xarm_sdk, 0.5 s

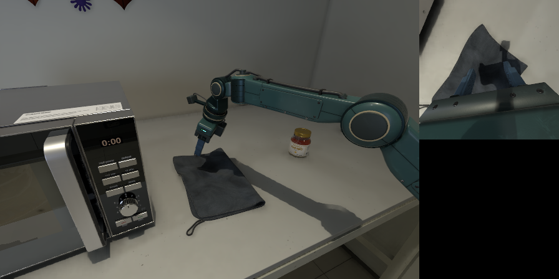R 639 264 90, 35 14 -93, 69 -71 15, 62. Camera 104 465 406, 82 -35 -46, -39 -92 0
arm.set_servo_cartesian([639.5, 263.5, 89.7, 170.8, -20.2, 47.5])
arm.set_gripper_position(482)

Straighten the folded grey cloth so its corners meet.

arm.set_servo_cartesian([607.6, 218.4, 111.5, 172.0, -20.3, 41.7])
arm.set_gripper_position(521)
